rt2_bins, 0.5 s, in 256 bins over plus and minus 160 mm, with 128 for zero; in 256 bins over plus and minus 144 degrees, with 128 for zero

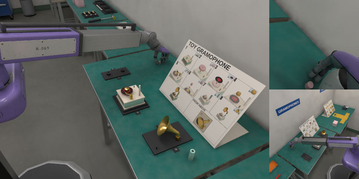R 899 256 18, 0 0 -100, 98 18 0, 30, tips 15 25 122, 24 70 123, 6 70 123, -9 31 78, -18 32 70. Base. Camera 273 -717 692, 33 71 -62, 91 -42 -1

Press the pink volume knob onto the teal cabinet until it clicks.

0 127 130 128 128 128 128 209 128 134 128 128 122 128 128 123 128 128 128 128 128 128 128 128 128 128
